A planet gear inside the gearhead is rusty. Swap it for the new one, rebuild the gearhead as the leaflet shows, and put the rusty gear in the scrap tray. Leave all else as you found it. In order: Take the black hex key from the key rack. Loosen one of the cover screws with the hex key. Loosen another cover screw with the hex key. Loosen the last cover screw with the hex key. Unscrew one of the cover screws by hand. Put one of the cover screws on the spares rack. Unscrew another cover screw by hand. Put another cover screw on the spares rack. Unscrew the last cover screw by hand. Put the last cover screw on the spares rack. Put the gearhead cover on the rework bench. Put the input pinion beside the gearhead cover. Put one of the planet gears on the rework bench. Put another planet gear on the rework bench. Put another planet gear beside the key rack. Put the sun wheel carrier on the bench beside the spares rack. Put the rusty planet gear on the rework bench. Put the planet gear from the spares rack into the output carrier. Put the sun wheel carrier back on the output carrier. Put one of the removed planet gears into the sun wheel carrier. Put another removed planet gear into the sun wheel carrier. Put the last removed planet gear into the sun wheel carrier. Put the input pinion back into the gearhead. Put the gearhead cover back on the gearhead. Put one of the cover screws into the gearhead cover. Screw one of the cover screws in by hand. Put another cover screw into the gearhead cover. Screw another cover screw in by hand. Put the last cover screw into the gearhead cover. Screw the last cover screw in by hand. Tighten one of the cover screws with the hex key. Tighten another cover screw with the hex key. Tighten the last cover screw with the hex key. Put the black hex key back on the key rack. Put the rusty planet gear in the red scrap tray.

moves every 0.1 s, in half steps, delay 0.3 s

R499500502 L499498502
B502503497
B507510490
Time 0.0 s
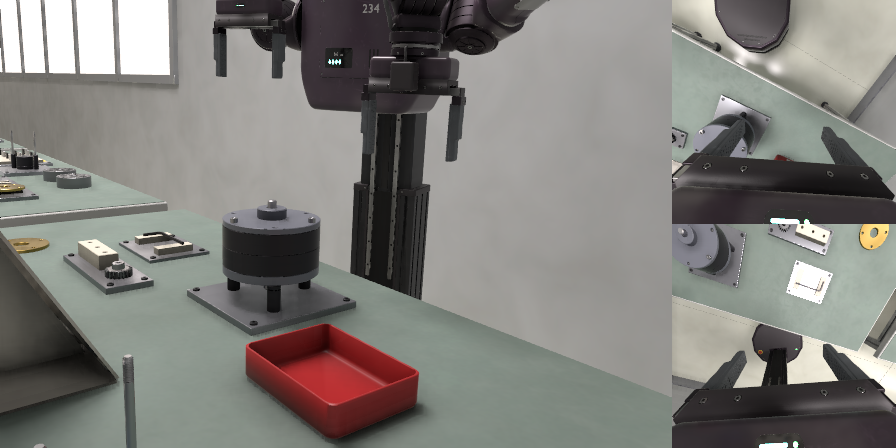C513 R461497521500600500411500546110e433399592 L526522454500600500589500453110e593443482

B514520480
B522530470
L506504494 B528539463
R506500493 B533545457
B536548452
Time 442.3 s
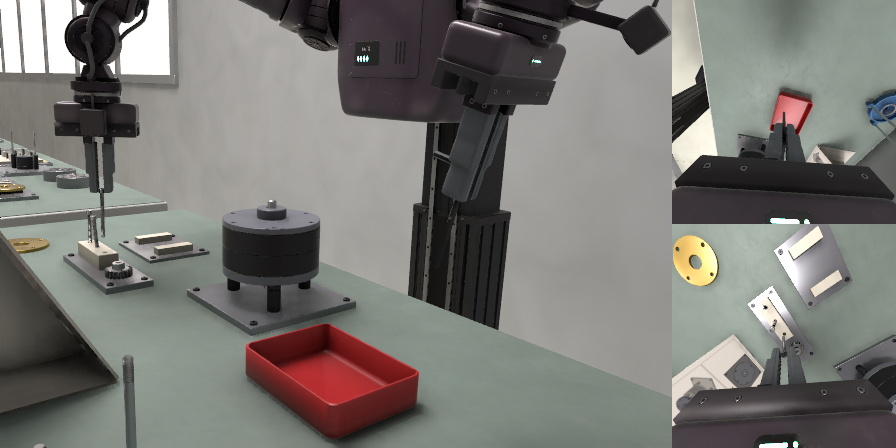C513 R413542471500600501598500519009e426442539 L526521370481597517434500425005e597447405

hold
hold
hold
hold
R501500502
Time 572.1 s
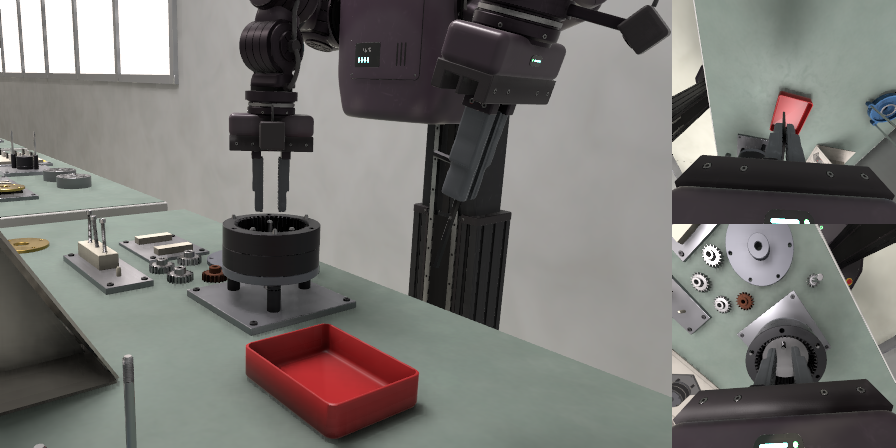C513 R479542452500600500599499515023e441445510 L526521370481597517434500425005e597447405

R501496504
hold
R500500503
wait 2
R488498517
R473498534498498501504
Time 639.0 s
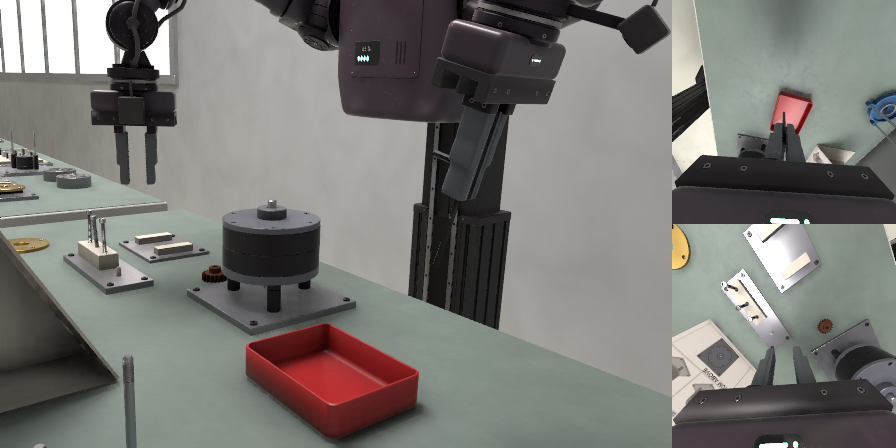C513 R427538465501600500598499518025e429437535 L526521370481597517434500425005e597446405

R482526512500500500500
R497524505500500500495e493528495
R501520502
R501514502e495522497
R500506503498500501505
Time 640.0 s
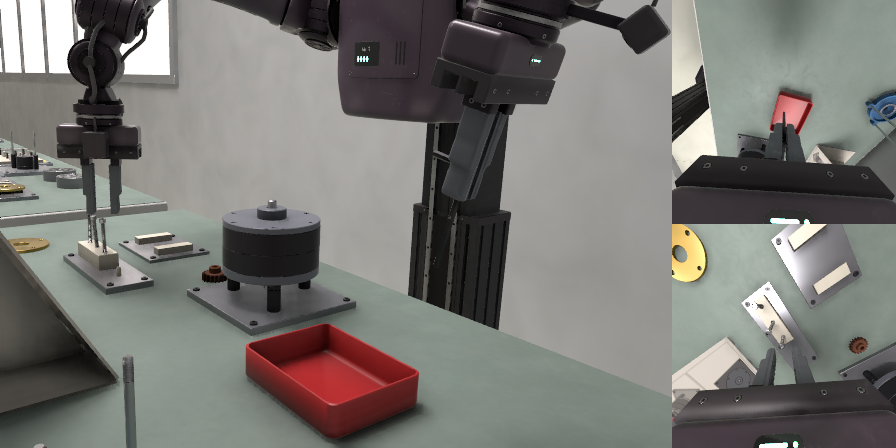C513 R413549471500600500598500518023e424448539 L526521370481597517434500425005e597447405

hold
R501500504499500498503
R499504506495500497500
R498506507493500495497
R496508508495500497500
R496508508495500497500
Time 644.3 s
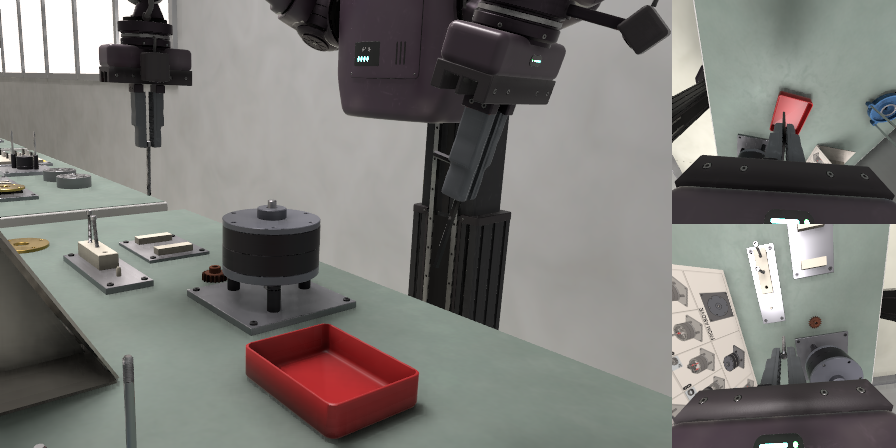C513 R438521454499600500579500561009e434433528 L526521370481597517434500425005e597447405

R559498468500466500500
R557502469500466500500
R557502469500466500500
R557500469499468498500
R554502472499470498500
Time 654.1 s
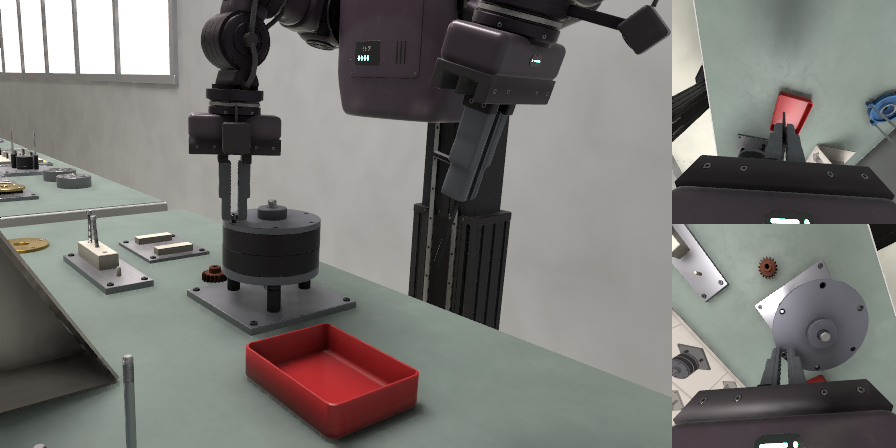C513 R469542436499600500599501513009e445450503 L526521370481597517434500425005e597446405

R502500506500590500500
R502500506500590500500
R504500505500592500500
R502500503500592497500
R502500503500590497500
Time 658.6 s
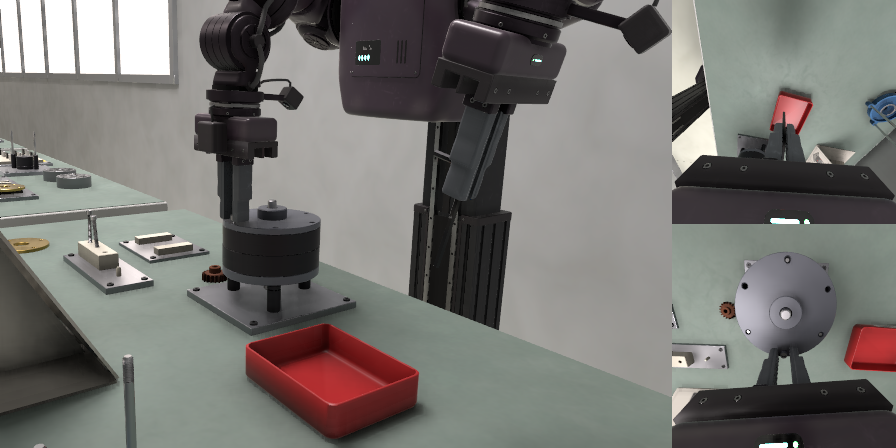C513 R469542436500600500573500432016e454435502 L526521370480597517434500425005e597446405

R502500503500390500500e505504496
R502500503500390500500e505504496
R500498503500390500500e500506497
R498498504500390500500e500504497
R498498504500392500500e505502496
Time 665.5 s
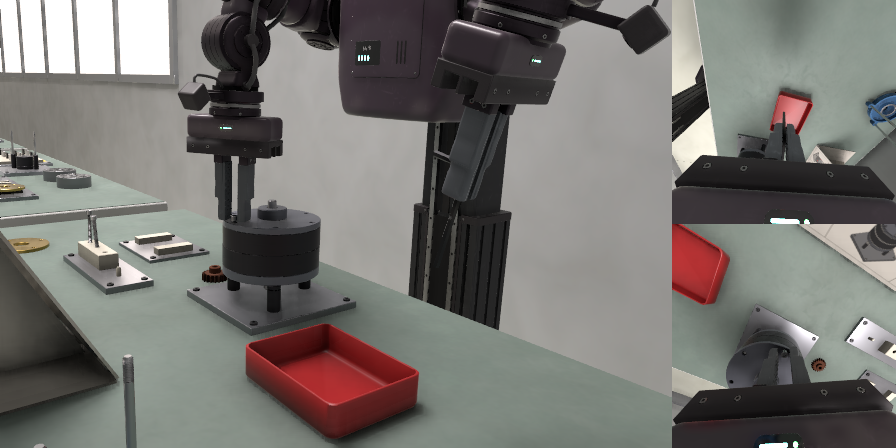C513 R469542436499600500405499530016e445449503 L526521370481597517434500425005e597446405

R500498503500390500500
R500498503500390500500e525470493
R501498504500390500500
R501498504500390500500
R501500504500390500500
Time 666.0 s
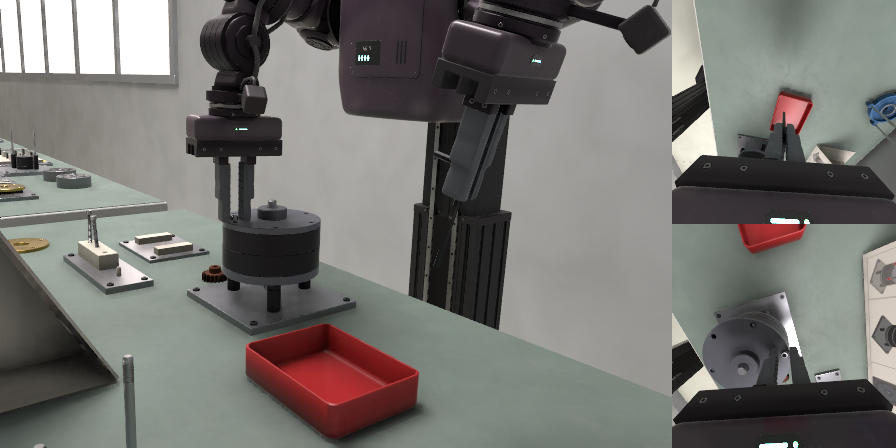C513 R469543436500600500418500443016e449442503 L526521370481597517434500425005e597446405

R501498504500390500500e516486495
R500498503500392500500e507498497
R500500503500392500500e502504496
R500498503500390500500e499506496
R501498504500390500500e500504497
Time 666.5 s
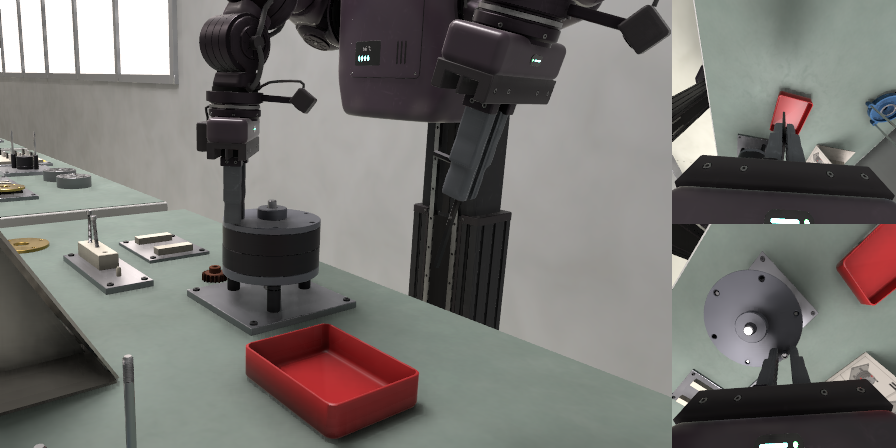C513 R469543436500600500509500400016e454435502 L526521370480597517434500425005e597446405

R501500504500390500500e505502496
R500498503500390500500e505500496
R500498503500390500500e503502498
R501498504500390500500e500506497
R501498504500390500500e500506497
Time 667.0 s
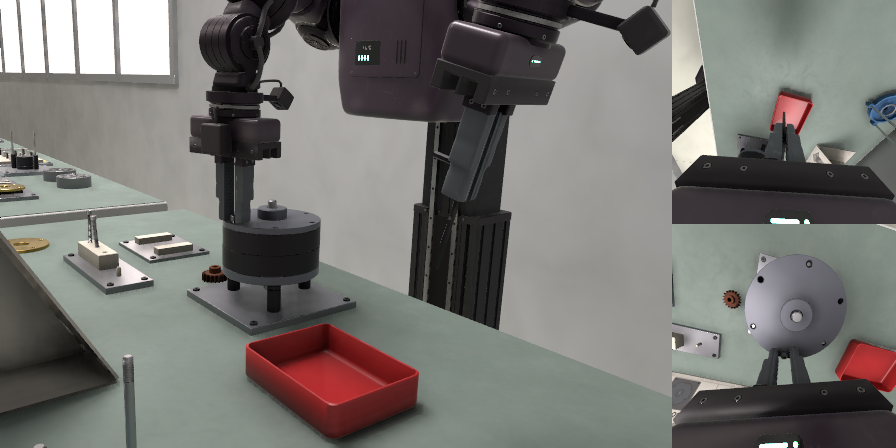C513 R469543436500600500591500457016e454435502 L526521370481597517434500425005e597446405

R500498503500390500500e505502496
R500500503500390500500e505502496
R500498503500390500500e503502495
R500498503500404500500e502504496
R500498503500446500500
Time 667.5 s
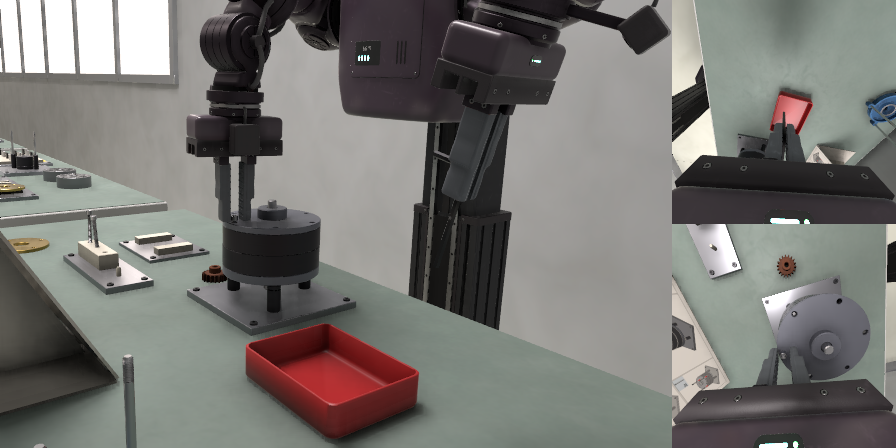C513 R469543436500600500582500557016e454435502 L526521370481597517434500425005e597446405

hold
hold
R502500503500500500495
hold
R501498504500500500495
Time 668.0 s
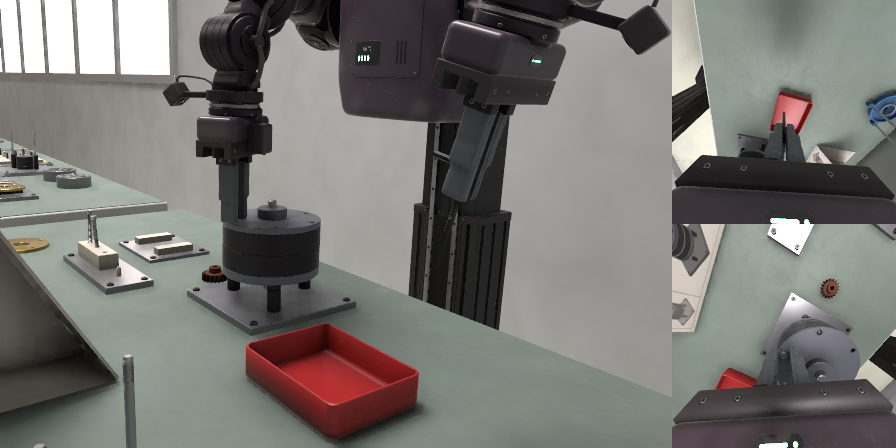C513 R469543436499600500529500596016e455434502 L526521370481597517434500425005e597446405

hold
R500498503499502498497
hold
R501498504500500500497
R501498504500500500497
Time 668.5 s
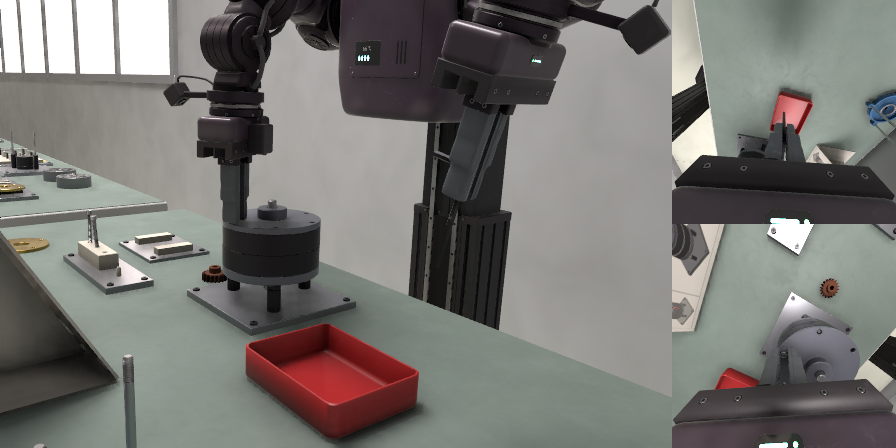C513 R469543436499600500529500596011e455434502 L526521370481597517434500425005e597446405

R500498503500500500497
hold
R501498504500514500497
R501500504500556500500
R501500504500592500500
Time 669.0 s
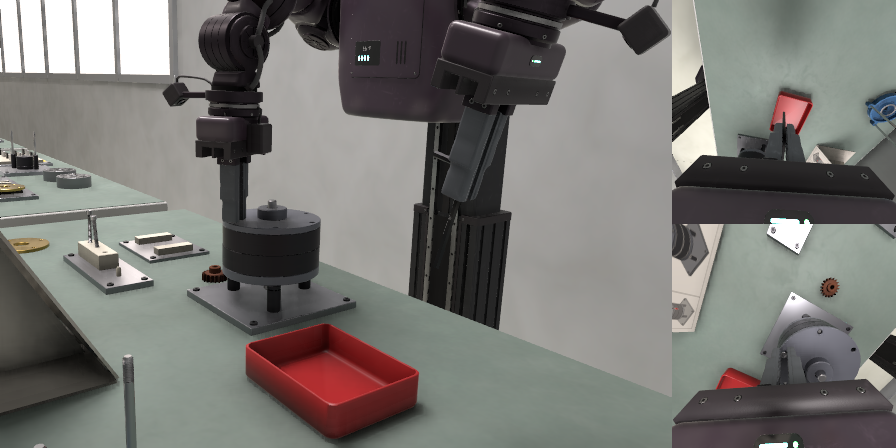C513 R469543436500600500530500595009e454434502 L526521370481597517434500425005e597446405

R501498504500606500500
R501498504500610500500
R501498504500610500500
R501498504500610500500
R501498504498610501500
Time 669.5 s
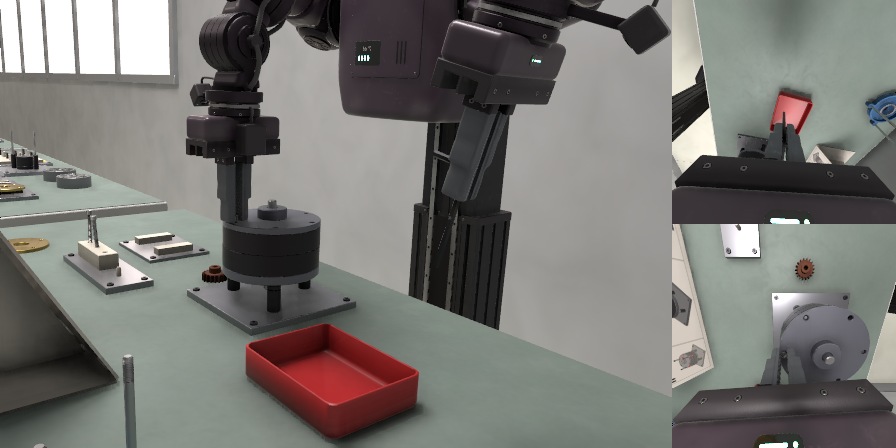C513 R469543436500600500571500570009e451439503 L526521370481597517434500425005e597446405

R501498504497610500500
R501498504499610498500e498514497
R501498504500610500500e508500494
R502498503500610500500e505504493
R502498503500610500500e503502495
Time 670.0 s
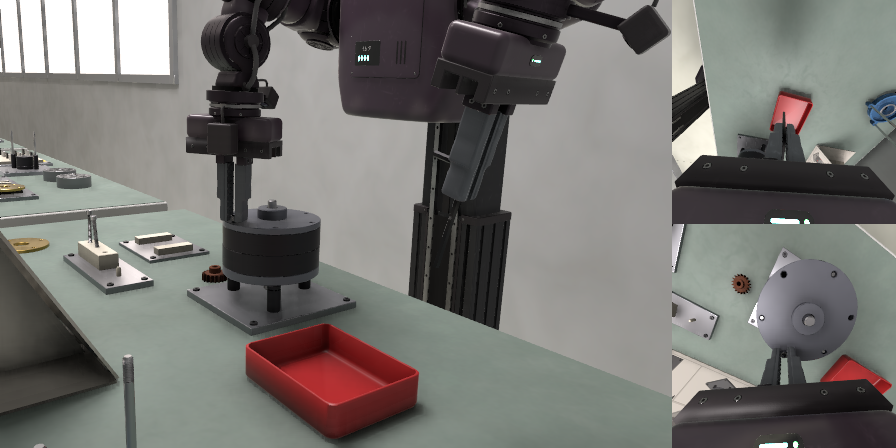C513 R469543436499600500596501473009e445449503 L526521370481597517434500425005e597446405

R502498503499610498500e506498495
R502498503499608498500e505502496
R502498503500608500500e506502495
R502498503500610500500e503504495
R502498503499610498500e503502495
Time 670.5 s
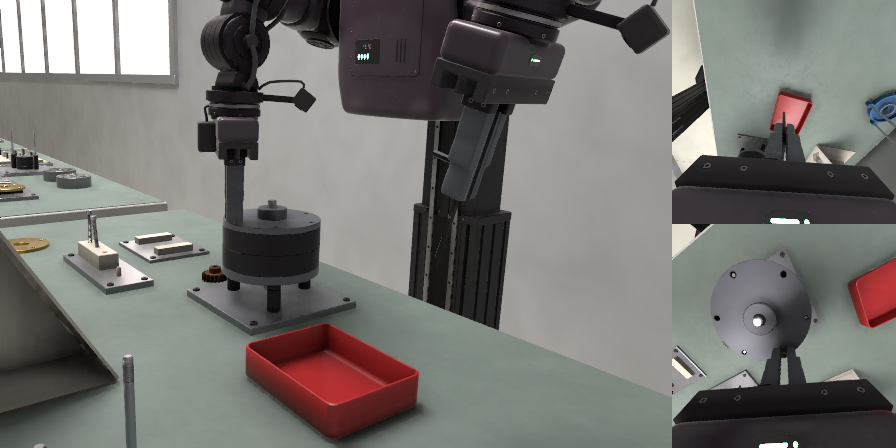C513 R469543436500600500515500401009e446448503 L526521370481597517434500425005e597446405

R502498503499610498500e505502496
R502498503500610500500e505504496
R502498503500610500500e505500496
R502498503499610498500e505500496
R502498503499600498500e503502498
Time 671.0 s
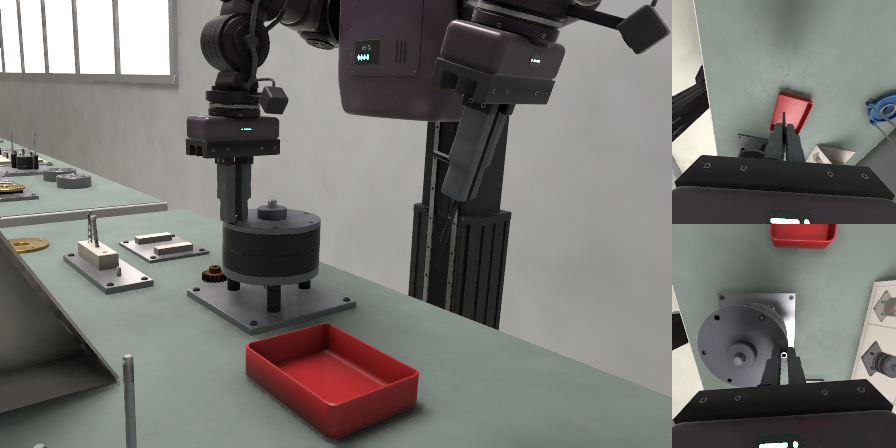C513 R469543436500600500422499437009e446448503 L526521370481597517434500425005e597446405

R502498503500574500500
R502498503500544500500
R502498503499518498500
R502498503499504498500
hold
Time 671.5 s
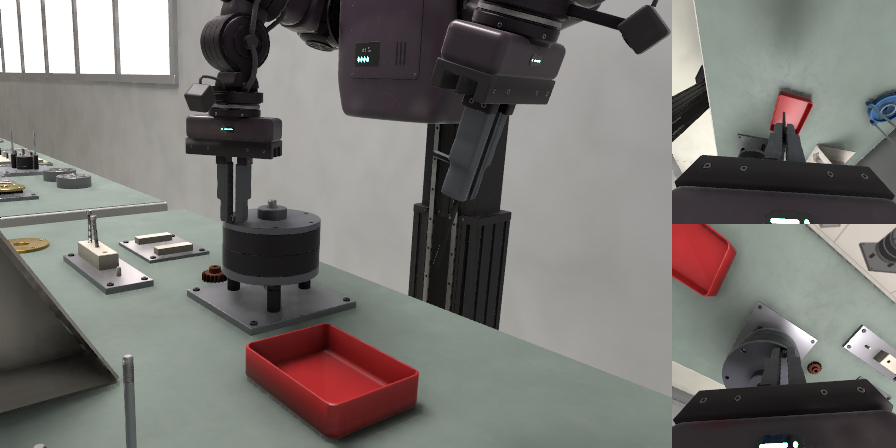C513 R469543436499600500402499520009e446449503 L526521370481597517434500425005e597447405

hold
R502498503500500500507
hold
hold
hold
R499498506500494500500
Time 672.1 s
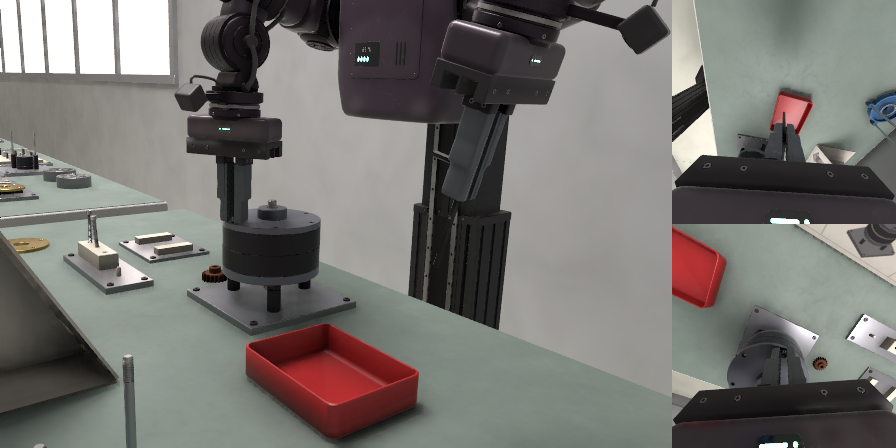C513 R469543436499600500406499534009e446450503 L526521370481597517434500425005e597447405

R498500504500480500500
R498500504500460500500
R500500503500426500500e512478496
R501498504500402500500
R501498504500392500500
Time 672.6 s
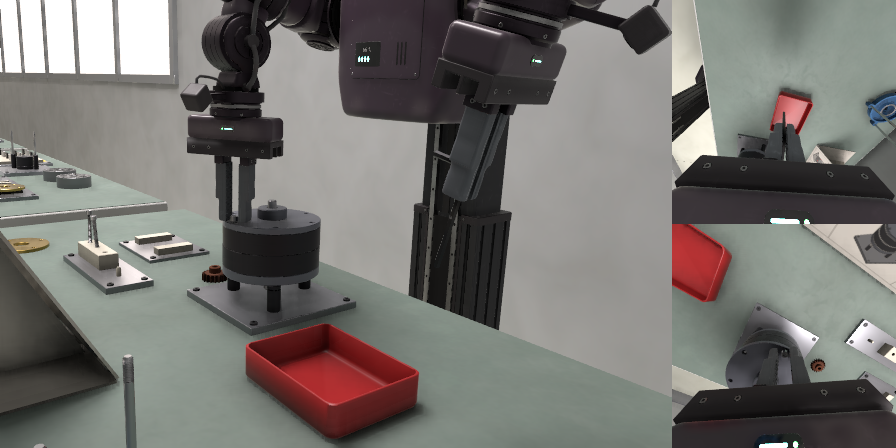C513 R469543436500600500403500523016e446449503 L526521370481597517434500425005e597447405

R500500503500390500500e522470495
R500498503500390500500
R500498503500390500500
R501498504500392500500e525470496
R501498504500392500500
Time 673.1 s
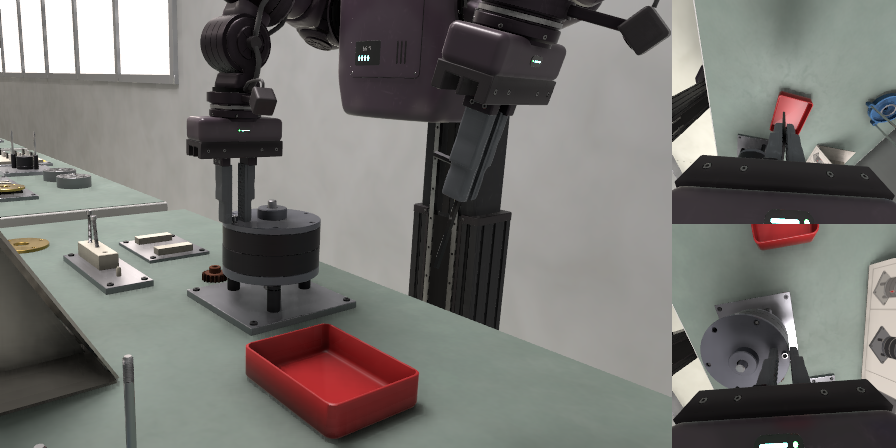C513 R469543436500600500425500434016e449442503 L526521370481597517434500425005e597446405

R500498503500390500500e515488496
R500498503500390500500e500504497
R500498503500390500500e498508497
R500500503500390500500e500506497
R501500504500392500500e503504498
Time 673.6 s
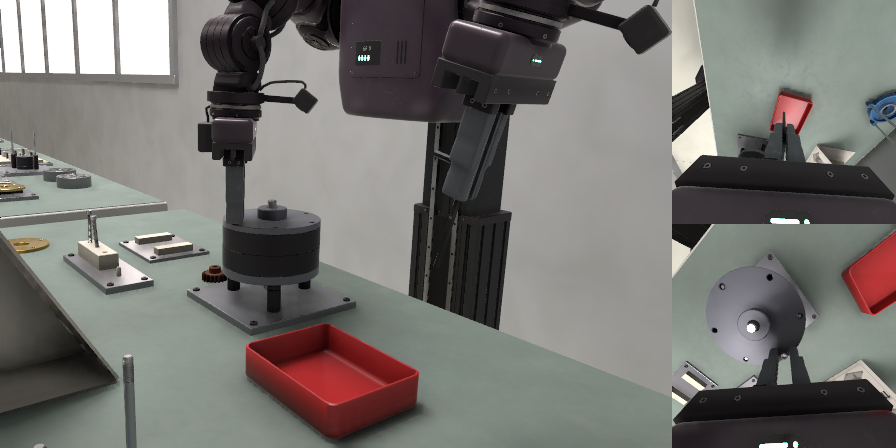C513 R469543436500600500509500400016e455435502 L526521370481597517434500425005e597446405

R501498504500392500500e505500496
R501498504500390500500e502502496
R500498503500390500500e500504497
R500498503500390500500e500506497
R500498503500390500500e503504498
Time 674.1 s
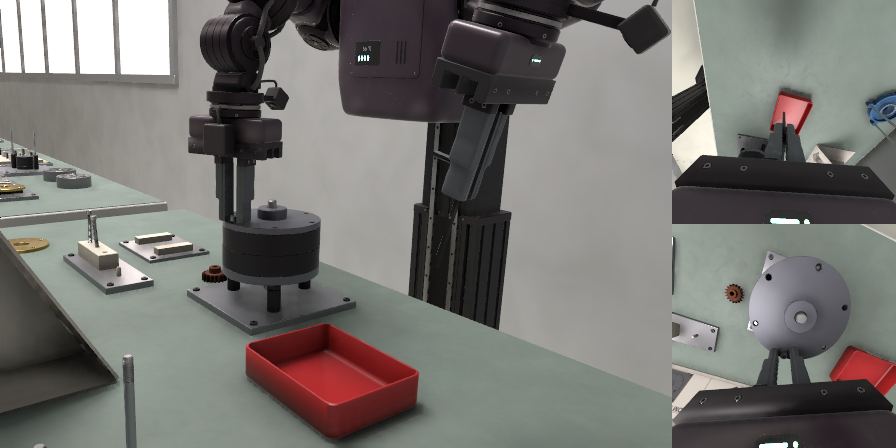C513 R469543436500600500594500467016e454435502 L526520370480597517434500425005e597446405

R500500503500390500500e506500495
R501498504500390500500e503502495
R501498504500390500500e502506496
R500500503500404500500e502506496
R500498503500446500500
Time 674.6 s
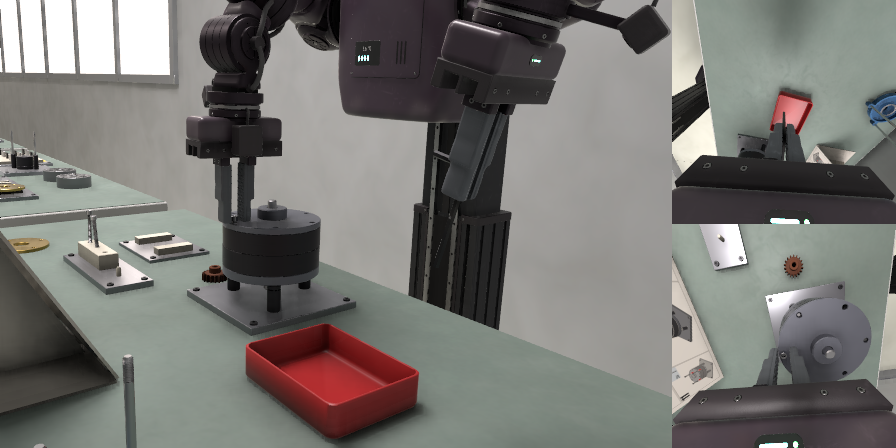C513 R469543436500600500576500565016e455435502 L526521370481597517434500425005e597446405

R500498503500484500500
hold
R501498502500500500495
hold
R501498504500500500495
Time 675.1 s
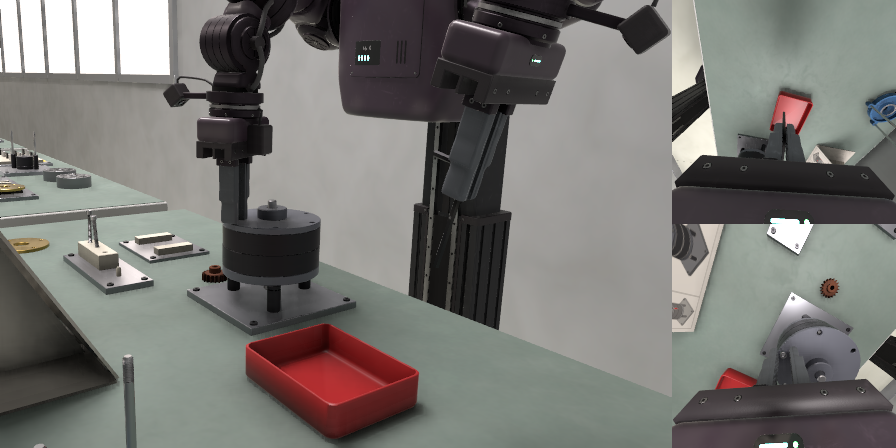C513 R469543436500600500530500596016e455435502 L526521370481597517434500425005e597446405

hold
R501498504500500500497
hold
hold
hold
hold
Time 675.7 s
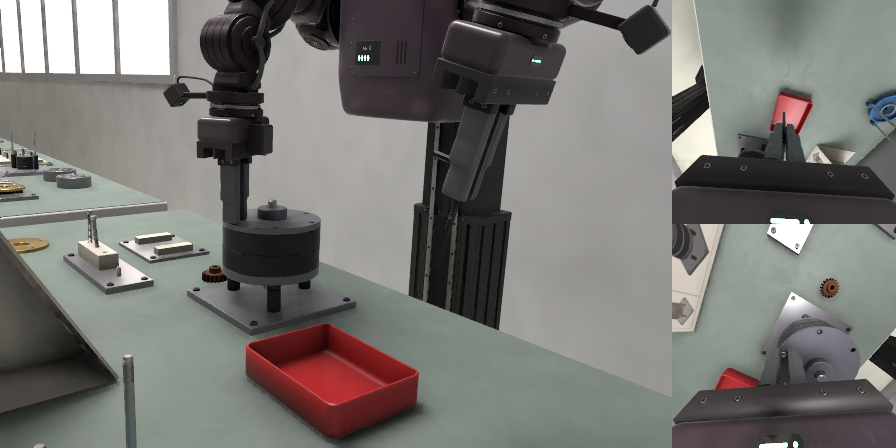C513 R469543436500600500529500596011e455435502 L526521370481597517434500425005e597446405

hold
R501500504500514500497
R501500504500556500500
R499498506499594498500
R499498506499608498500
R499498506500610500500
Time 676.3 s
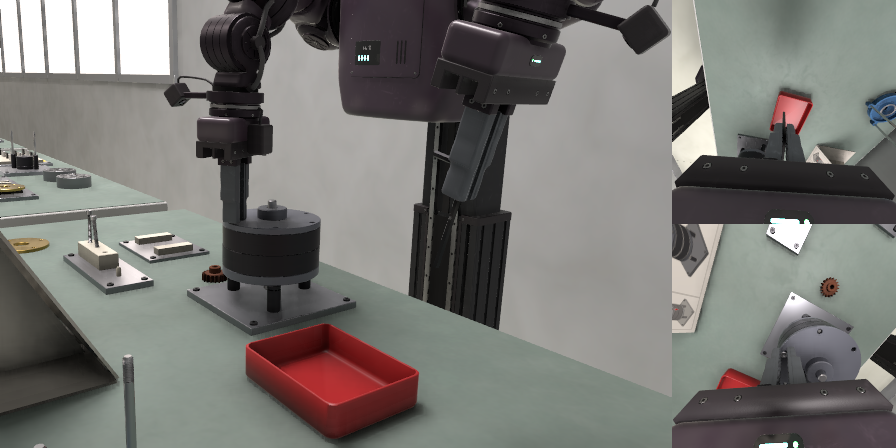C513 R469543436499600500531500595009e455435502 L526521370481597517434500425005e597446405

R499498506500612500500
R502498506500612500500
R502498506500610500500
R502498506500610500500
R502498506500610500500e499514496
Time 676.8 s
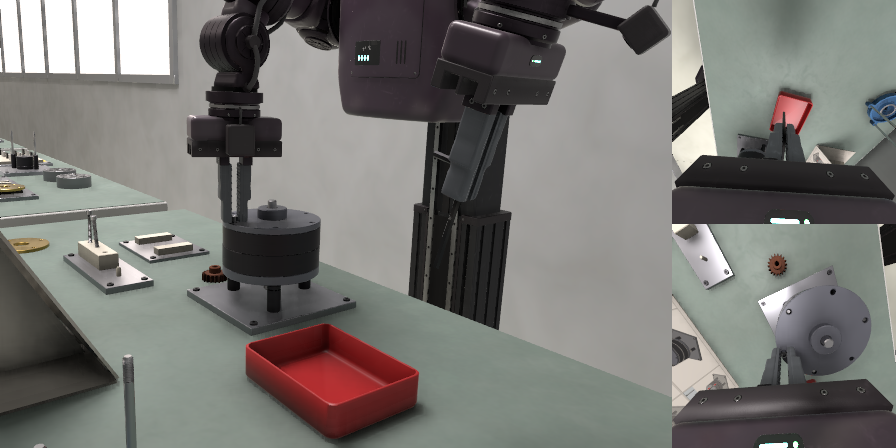C513 R469543436500600500593500536009e448443503 L526521370481597517434500425005e597446405

R502498506499610498500e505500496
R502498506500610500500e505504496
R504498505500610500500e505504493
R504498505499610498500e503504495
R504498505499610498500e506502495
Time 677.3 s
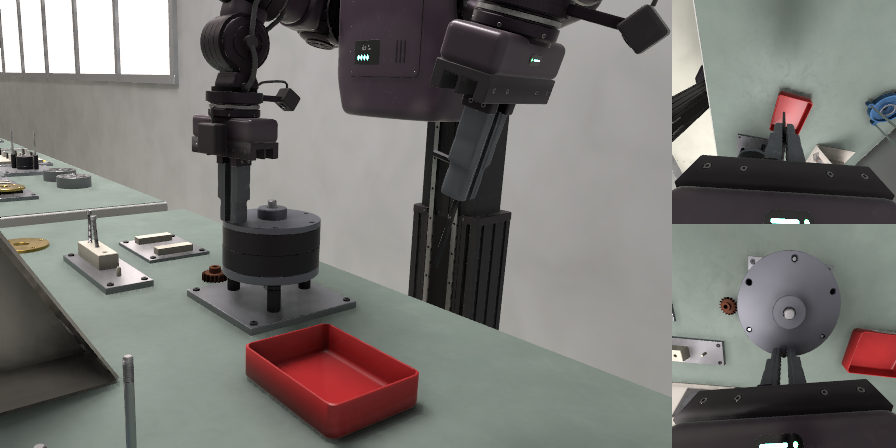C513 R468543436499600499570500429009e446448503 L526521370481597517434500425005e597446405

R504498505502608499500e508498494
R504498505502608499500e505502493
R504498505499610498500e503502495
R502498503499610498500e505502496
R502498503500610500500e503506495
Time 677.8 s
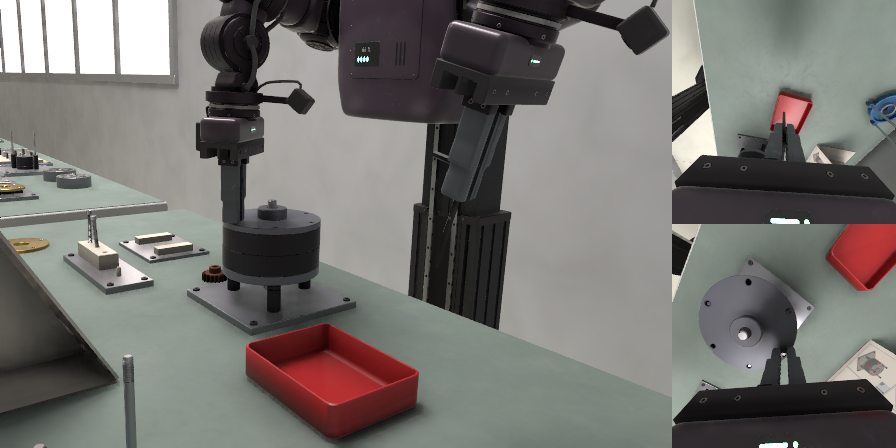C513 R469543436499600500473500404009e446449503 L526521370481597517434500425005e597446405

R502498503500610500500e503504495
R502498503499610498500e503504498
R502498503499600498500e505500496
R502498503500572500500
R502498503500542500500
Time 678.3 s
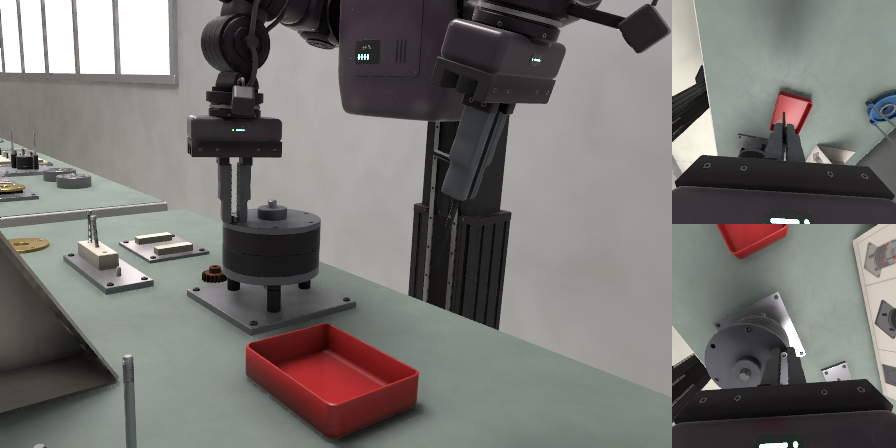C513 R469543436499600500403499475009e446449503 L526521370480597517434500425005e597446405

R502498503499520498500
hold
hold
R502498503500498500507
hold
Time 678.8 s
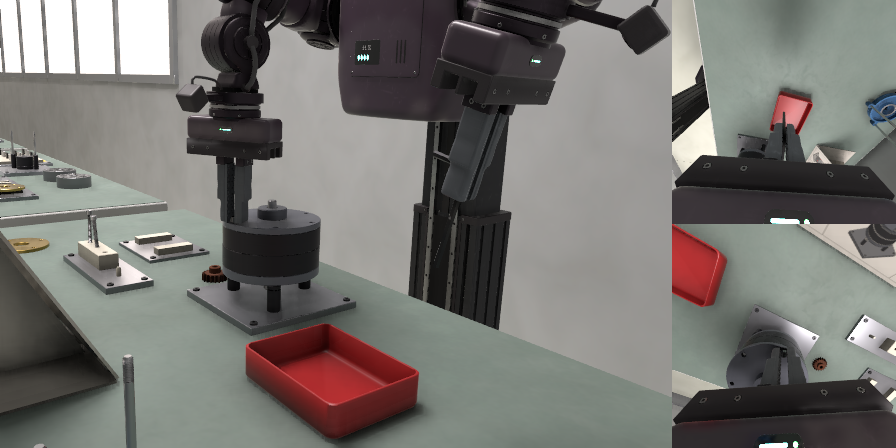C513 R469543436499600500406499533009e445450503 L526521370481597517434500425005e597446405

hold
hold
R500498503
hold
R498500504500496500500
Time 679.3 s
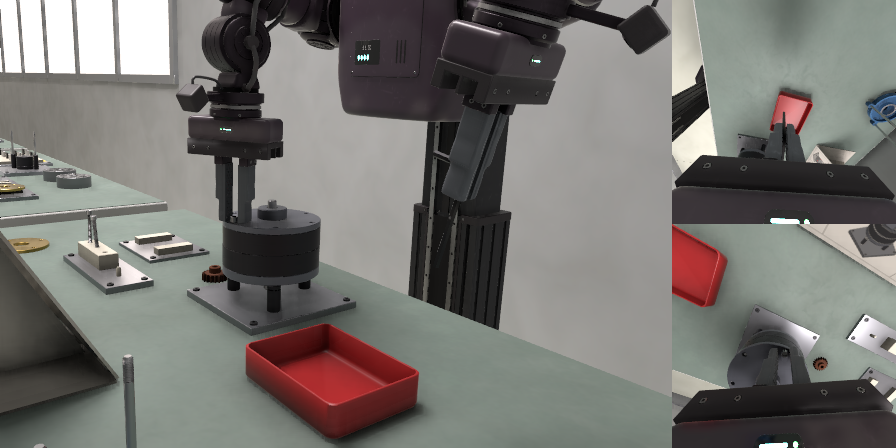C513 R469543436500600500406500533016e445450503 L526521370481597517434500425005e597446405

R498500504500482500500
R500498503500460500500e510486497
R500498503500426500500
R501498504500402500500
R501498504500392500500e519470495
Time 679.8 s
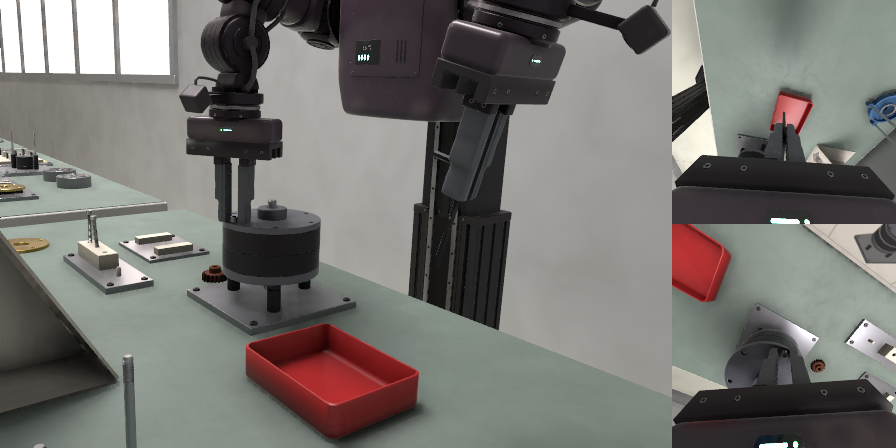C513 R469543436500600500403500523016e445450503 L526521370481597517434500425005e597446405

R501498504500390500500
R500498503500390500500
R501498504500390500500e525470493
R501498504500392500500
R500498503500392500500e519482495
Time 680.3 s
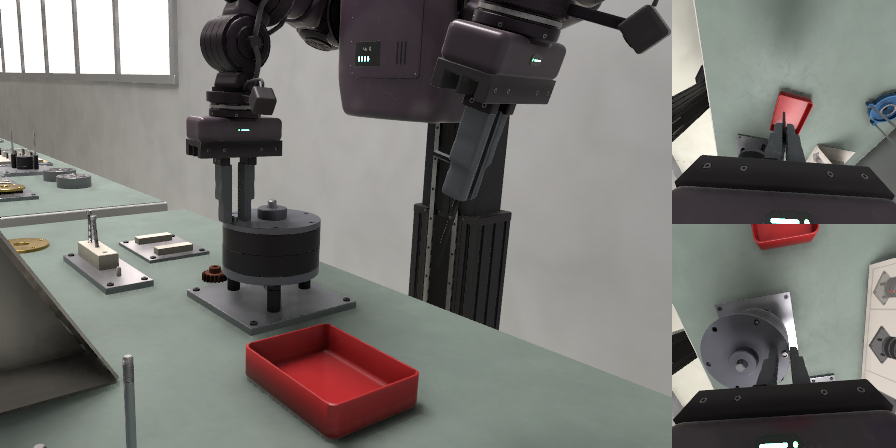C513 R469543436500600500418500443016e449442503 L526521370481597517434500425005e597446405

R500500503500390500500e509494495
R500498503500390500500e506498498
R501498504500390500500e505500496
R501500504500390500500e503504498
R500498503500390500500e503502498
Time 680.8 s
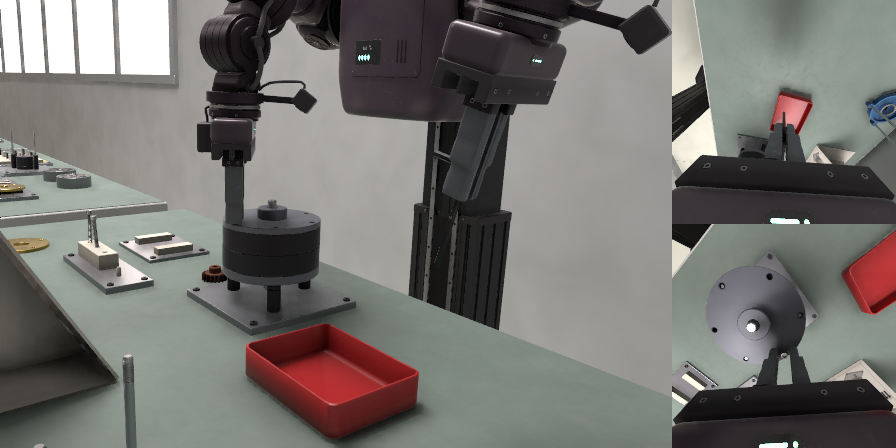C513 R469543436500600500519500402016e454435502 L526521370480597517434500425005e597446405

R500498503500390500500e500506497
R500498503500392500500e502504496
R501500504500390500500e503502495
R501500504500390500500e502502496
R500500503500390500500e500508497
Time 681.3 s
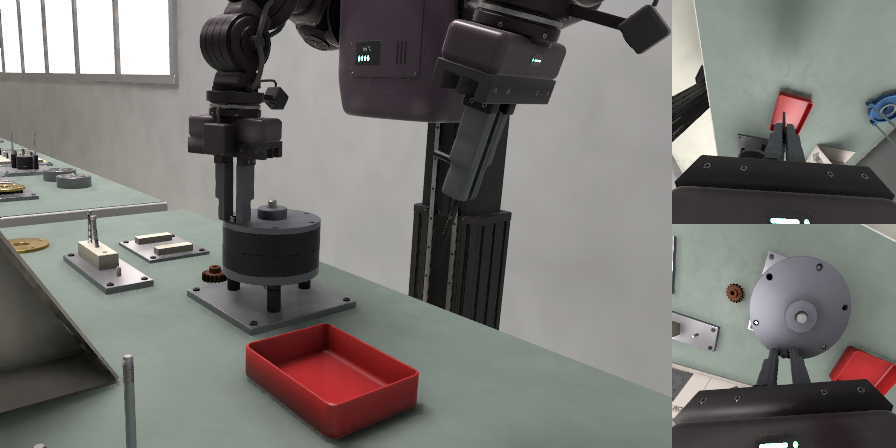C513 R469543436500600500595500467016e454435502 L526521370480597517434500425005e597446405

R500498503500390500500e500506497
R500498503500390500500e505502496
R500498503500390500500e506500495
R501500504500404500500e505502496
R501498504500446500500
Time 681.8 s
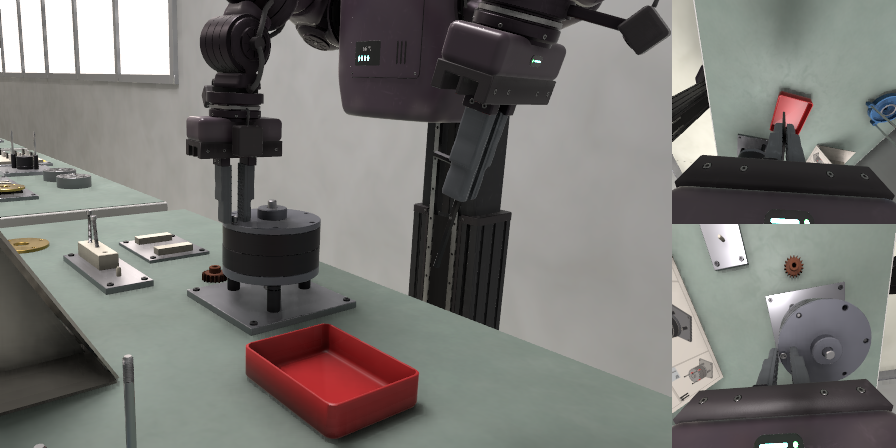C513 R469543436500600500576500565016e454435502 L526521370481597517434500425005e597446405

hold
hold
R501498502500500500495
hold
R500498503500500500495
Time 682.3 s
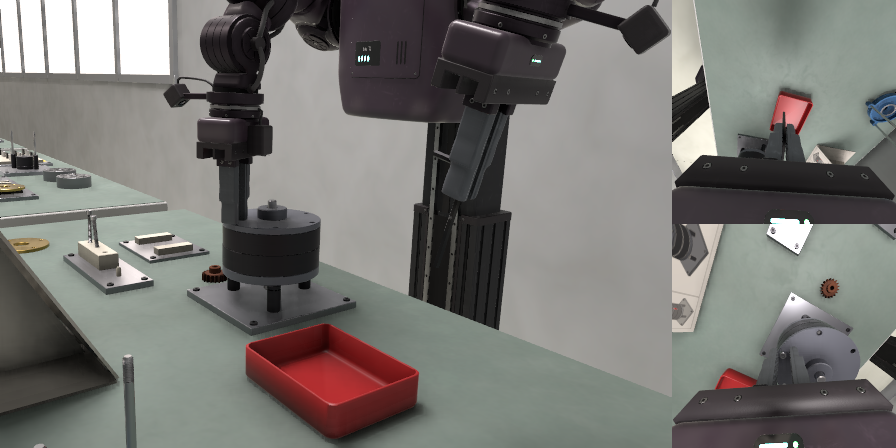C513 R469543436499600500530500596016e455434502 L526521370481597517434500425005e597446405

hold
R501498504500500500504
R501498504500500500504
hold
hold
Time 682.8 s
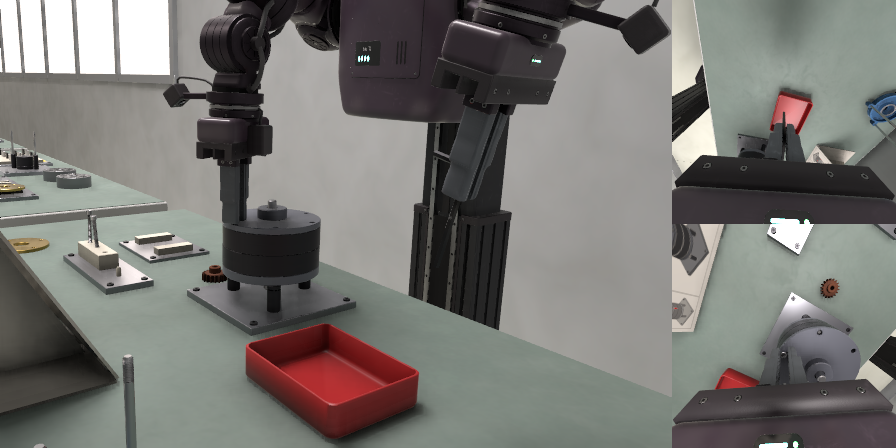C513 R469543436499600500529500596011e455434502 L526521370481597517434500425005e597446405

hold
R501500504500500500504
R501500504499514498500
R501500504499556498500
R501498504500594500500
R501498504500608500500
R501498504500610500500
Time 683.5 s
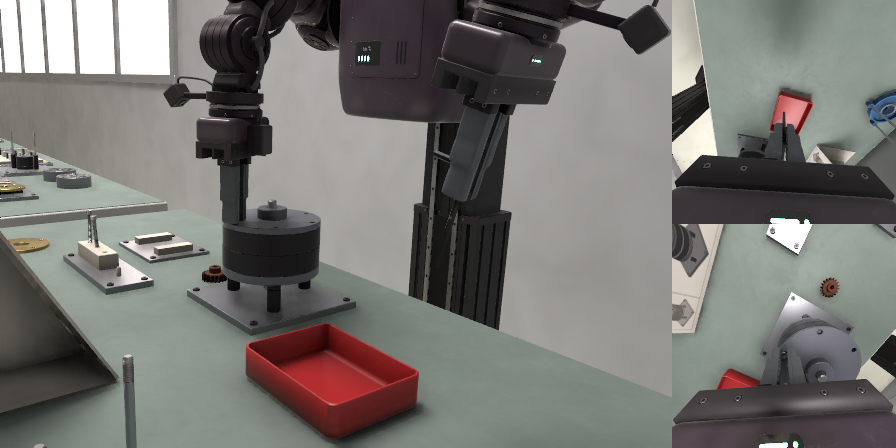C513 R469543436500600500533500594009e454435502 L526521370481597517434500425005e597446405

R501498504499610498500
R502498506499610498500
R502498506500610500500
R502498506500610500500
R501500504500610500500e499518496
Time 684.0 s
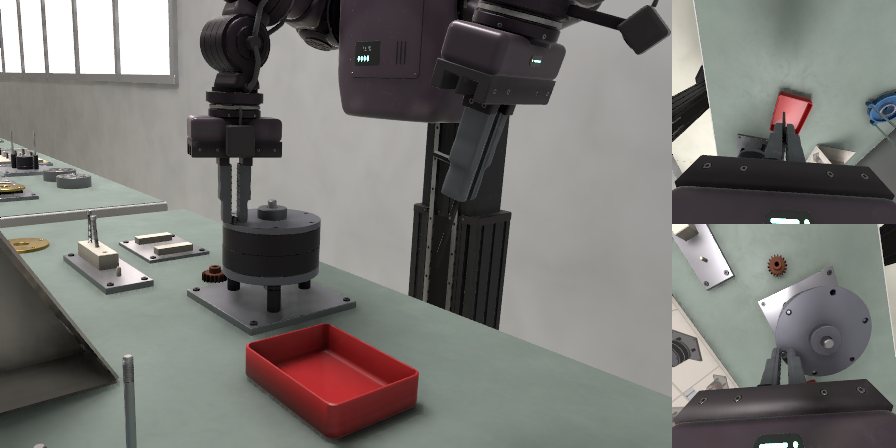C513 R469543436500600500594500535009e448443503 L526521370481597517434500425005e597446405

R501500504500610500500e505502493
R501498504500610500500e505502493
R501498504500610500500e506500495
R501498504499610498500e505504496
R501498504499610498500e505502496
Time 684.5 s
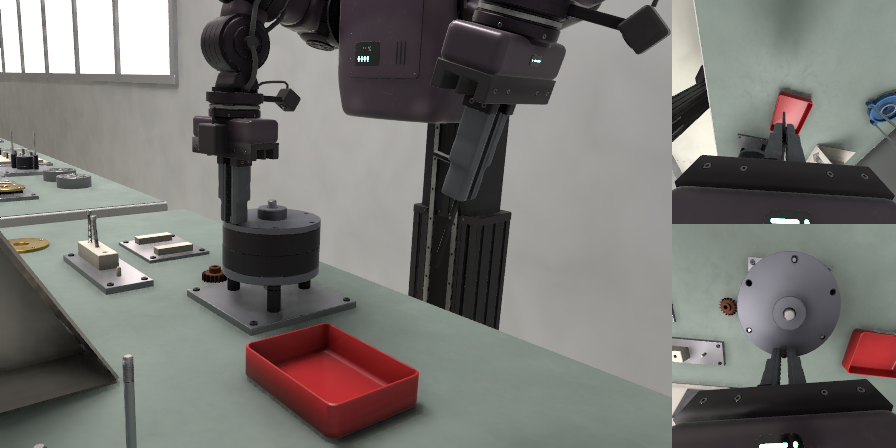C513 R469543436500600500577500436009e446449503 L526521370481597517434500425005e597446405

R501498504500608500500e505502493
R501498504500608500500e505506493
R501498504500610500500e503502495
R501498504500610500500e506498495
R501498504500610500500e505502496
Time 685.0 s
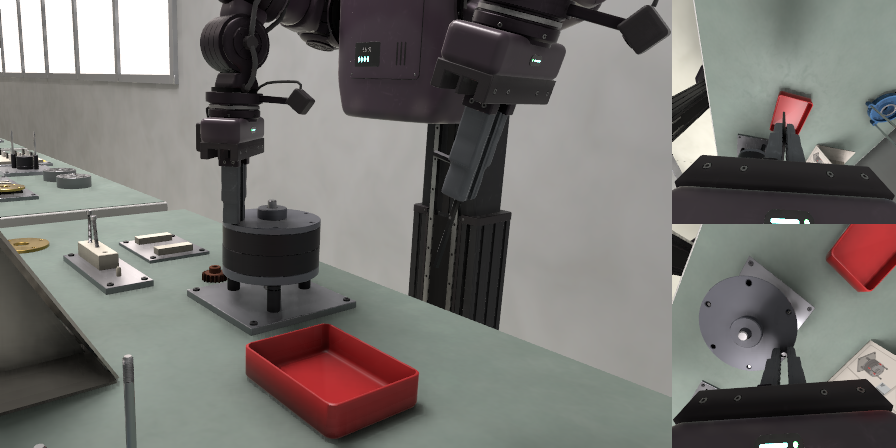C513 R469543436500600500474500404009e446449503 L526521370481597517434500425005e597446405

R501498504500610500500e505502496
R501498504499610498500e502504496
R501498504499600498500e505500496
R501498504500574500500
R501498504500544500500
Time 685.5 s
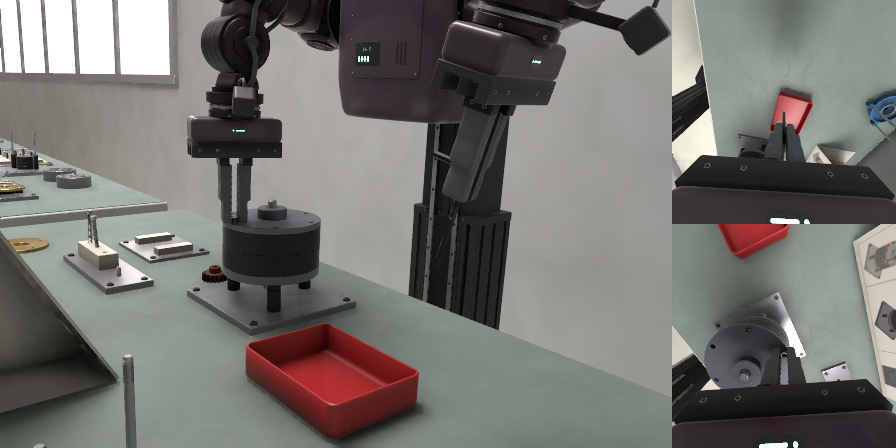C513 R469543436499600500403499475009e446449503 L526521370481597517434500425005e597447405

R501498504500518500500
hold
hold
R501498504500500500515
R501498504500500500507
